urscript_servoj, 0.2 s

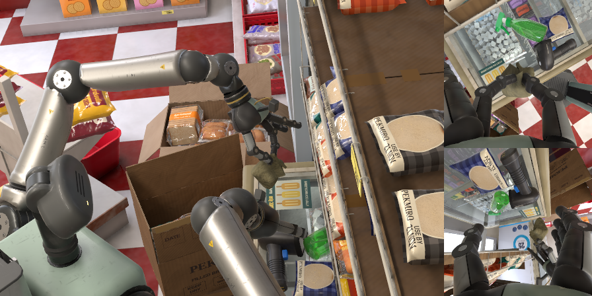R joints -12 115 68 141 -73 27 61, 413 -217 1007, 57 23 -79, -38 92 0, 122, tips 0 -71 145, 23 69 147, 0 69 147, -23 69 147. L joints 138 12 -122 77 -37 55 -168, 593 -61 1012, 6 -49 -87, -99 -15 1, 3, tips 0 13 146, 23 -105 127, 0 -8 143, -23 -104 128. Torso joints 478. Camera -379 -1018 2109, 52 60 -61, 69 -71 -11
servoj([-0.2111, 2.0029, 1.1925, 2.4641, -1.2768, 0.4647, 1.0678]) # right
rq_move(7) # right
set_thumb([0.000, -0.071, 0.145]) # right
set_index([0.023, 0.069, 0.147]) # right
set_middle([0.000, 0.069, 0.147]) # right
set_ring([-0.023, 0.069, 0.147]) # right
servoj([2.4118, 0.2073, -2.1226, 1.3447, -0.6445, 0.9540, -2.9405]) # left
rq_move(248) # left
set_thumb([0.000, 0.013, 0.146]) # left
set_index([0.023, -0.105, 0.127]) # left
set_middle([0.000, -0.008, 0.143]) # left
set_ring([-0.023, -0.104, 0.128]) # left
set_torso([0.478])

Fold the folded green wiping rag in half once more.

rq_move(9) # right
rq_move(255) # left
set_thumb([0.000, 0.009, 0.145]) # left
set_index([0.023, -0.106, 0.126]) # left
set_middle([0.000, -0.002, 0.141]) # left
